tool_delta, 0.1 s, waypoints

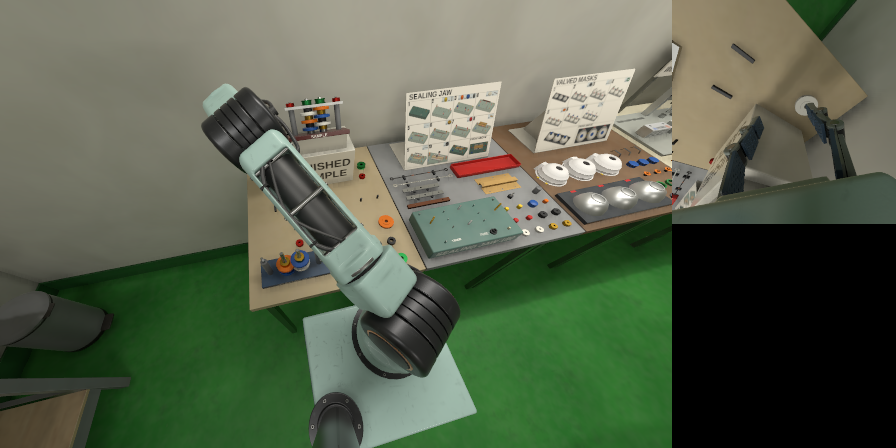R -251 591 653, 12 97 23, -92 3 39, 76. Base. Camera 703, 0 83 56, 100 0 0

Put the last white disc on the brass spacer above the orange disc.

R481513510497496495500 B500500500
